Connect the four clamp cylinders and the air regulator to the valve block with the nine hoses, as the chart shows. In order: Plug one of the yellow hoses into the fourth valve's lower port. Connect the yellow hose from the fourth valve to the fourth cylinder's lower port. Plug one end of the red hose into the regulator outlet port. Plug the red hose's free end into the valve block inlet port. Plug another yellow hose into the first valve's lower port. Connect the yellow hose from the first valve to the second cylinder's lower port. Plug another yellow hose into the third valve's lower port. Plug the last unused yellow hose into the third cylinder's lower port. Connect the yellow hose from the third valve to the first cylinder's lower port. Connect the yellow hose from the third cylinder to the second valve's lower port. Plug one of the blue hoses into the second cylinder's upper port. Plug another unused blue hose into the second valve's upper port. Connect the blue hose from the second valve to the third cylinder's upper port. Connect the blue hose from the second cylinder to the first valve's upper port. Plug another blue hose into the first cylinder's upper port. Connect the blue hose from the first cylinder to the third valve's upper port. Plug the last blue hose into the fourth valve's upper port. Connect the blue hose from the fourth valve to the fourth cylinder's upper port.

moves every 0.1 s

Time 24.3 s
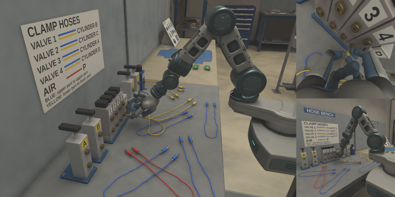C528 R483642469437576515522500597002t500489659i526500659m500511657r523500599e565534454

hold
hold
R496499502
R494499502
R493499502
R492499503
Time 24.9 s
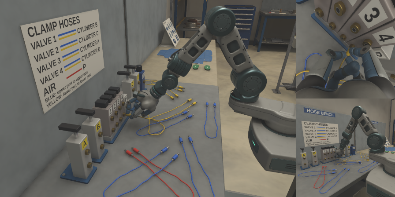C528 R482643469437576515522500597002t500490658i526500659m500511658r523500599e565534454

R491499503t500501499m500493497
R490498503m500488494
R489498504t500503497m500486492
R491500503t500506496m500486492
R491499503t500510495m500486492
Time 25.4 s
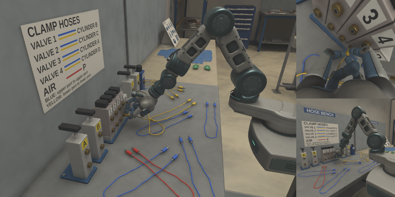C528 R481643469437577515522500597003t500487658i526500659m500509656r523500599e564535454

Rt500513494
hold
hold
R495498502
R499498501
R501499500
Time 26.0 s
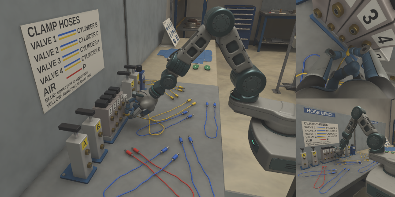C528 R481642469437576515522500597002t500488658i526500659m500509657r523500599e564535454

R503499500t500505499m500493497
R503499500t500507498m500490494
R503499500t500509497m500487493
Rt500512495m500486492
Rt500514492i499500500
Rt500515490
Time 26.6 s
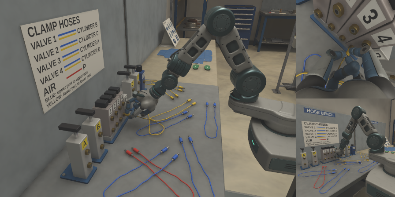C528 R481642469436576515523500597002t500489659i526500659m500510657r523500599e565534454

Rt500491499m500506500
Rt500491499i498500500m500506500
Rt500491499m500506500
Rt500493501i498500500m500506500
Rt500498502m500502500
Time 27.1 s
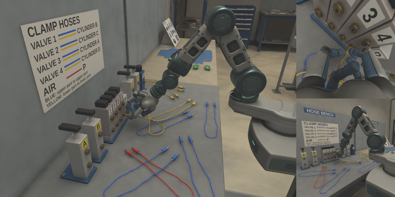C528 R482642469436576515523500597019t500479657i524500659m500517657r523500599e565534454

R500500499t500501502i498500500
Rm500499500
hold
Rm500499500
hold
hold
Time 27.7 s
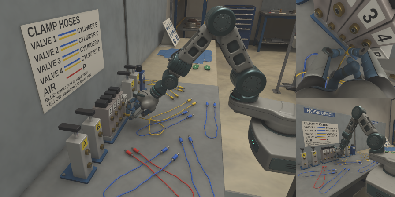C528 R482642469436576515523500597018t500480659i523500660m500517657r523500599e565534454

R507491498
R514481498500502499500
R520476507500510497500t500501500
R520478516500519495500t500502499m500501500
R515486523501526495500
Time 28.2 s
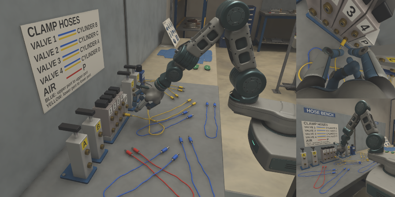C528 R490633473443578526540499592017t500481659i523500659m500517657r523500599e574529450

R511494526503529496500t500501499
R507500528505530498500
R506502529506530500500t500500499
R507503530507530502500
R507505529509530503500
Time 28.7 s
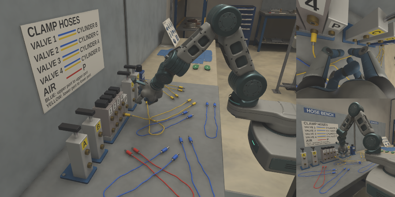C528 R495633489466575557581492559017t500482657i523500659m500518657r523500599e565532442

R507507529511529505500
R506509529512527507500
R506510532513526509500
R506513535514524510500
R504515534512518508500
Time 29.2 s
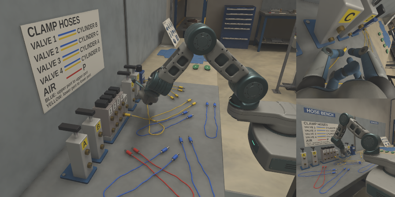C528 R499638506489558581599497515017t500482657i523500659m500518657r523500599e545546437

R502516530508510505500
R501513524504505503500
R500509516
R499505508501500500500
hold
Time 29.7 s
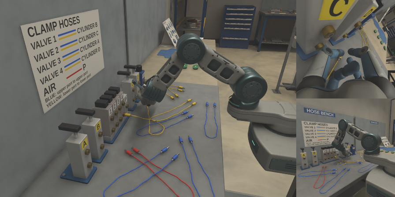C528 R499643515493553584600500509017t500482657i523500659m500518657r523500599e538556442

hold
hold
Ri506500499
hold
Ri506500499
Ri506500499
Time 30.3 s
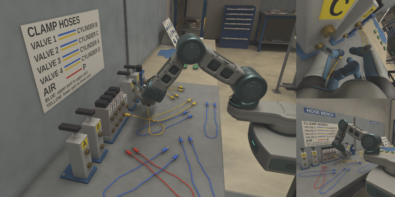C528 R499643515493553585600500509017t500482657i528500658m500518657r523500599e538556442

Ri506500498
Ri507500499
Ri508500500
Ri508500500
hold
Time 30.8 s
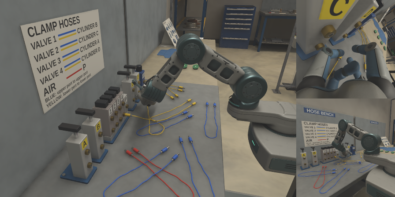C528 R499643515493553585600500509017t500482657i539500657m500518657r523500599e538556442

Ri503500500
hold
hold
R500505504
R500510508
R499515510
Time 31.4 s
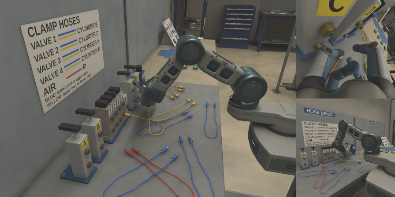C528 R499645517493553585600500508017t500482657i541500657m500518657r523500599e537558443

R499517509500499500500
R499514505
R500510502
R500506500
R500504500
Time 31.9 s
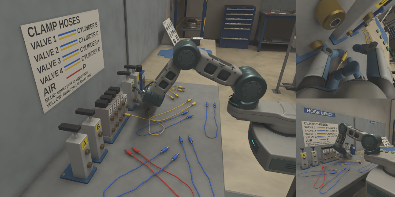C528 R498651519492553585600500509017t500482657i541500657m500518657r523500599e535563445

hold
hold
hold
Rt500503500m500498500
hold
Rt500503500m500498500
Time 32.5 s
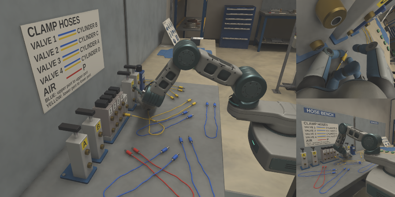C528 R498652519492553584600500509013t500484657i541500657m500516657r524500598e535563445

Rt500503500m500498500
Rt500503500m500498500
Rt500503500m500498500
Rm500498500
Rm500498500
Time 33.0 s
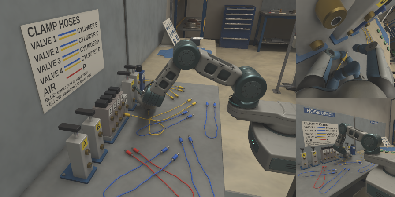C528 R498652519492553584600500509006t500488658i541500657m500514657r524500598e535562445

Rm500498500
hold
Rm500498500
Rm500498500
Rm500498500
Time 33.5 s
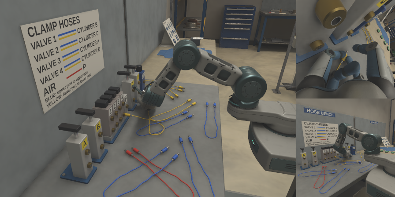C528 R498651519492553584600500509005t500488658i541500657m500512658r524500598e535562445

Rt500501500m500498499
R503501499500498500500m500497499
R507500498500496500500
R516500496500491500500t500502499
R525500494499486500500m500500499
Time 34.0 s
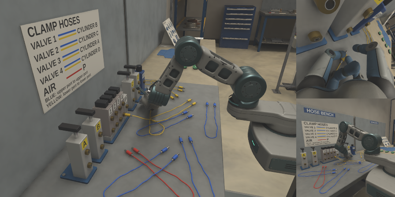C528 R502651518484553583598500519002t500489658i541500657m500510657r524500598e537559446

R530500493499483500500m500502500
R530501493500483500500t500501499
R524501493501486500500
R517501495501490500500t500498500
R509501498501495500500t500497501
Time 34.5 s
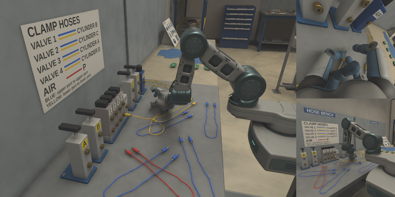C528 R514651514464553577591500542004t500489657i541500657m500512657r524500598e542553448

R504500500t500496502
Rt500498502m500499500
Rt500501500
hold
R500500500t500502499
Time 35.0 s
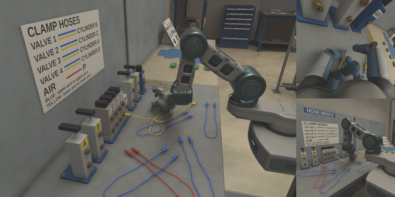C528 R514651514464553577591500542005t500487658i541500657m500512658r524500598e542553448

Rt500497500m500502500
Rt500497500
Rt500497500m500502500
Rt500497499m500502500
Rt500497500m500502500
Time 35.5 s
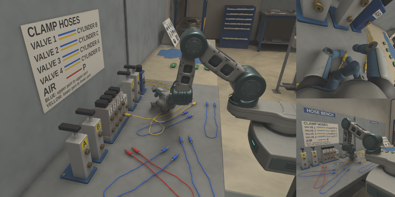C528 R515651514464553577591500542012t500483657i541500657m500514658r524500598e542553448

Rt500498500m500502500
Rm500502500
Rm500502500
Rm500502500
Rm500502500
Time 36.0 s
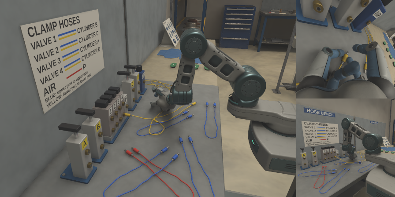C528 R515651514464553577591500542016t500482658i541500657m500517658r524500598e542553448

hold
hold
hold
R500498500
R500487500
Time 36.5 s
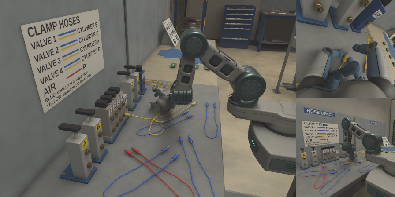C528 R515651514464553577591500542017t500482658i541500657m500518658r524500598e542552448

R500474501498500499500
R501466501491501496500
R501465500484501493500
R501469499476500489500
R499479498468499486500
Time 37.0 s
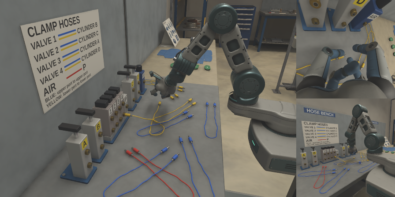C528 R515635514473575561591500541017t500482658i541500657m500518658r523500599e567532453

R498487499463499484500
R498492499461499483500
R499500500465499484500
R501514501475499489500
R501524501485499494500
